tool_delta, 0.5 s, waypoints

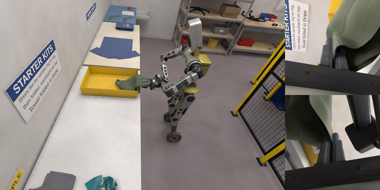R 189 1087 1422, -99 -6 -13, 6 -100 -1, 3. L 128 1081 1307, -100 7 -5, 7 100 0, 4. Base. Camera 2010, 7 68 73, 99 -11 0

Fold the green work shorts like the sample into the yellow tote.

R503465501486503498499 L500501498500500500501 B500500500
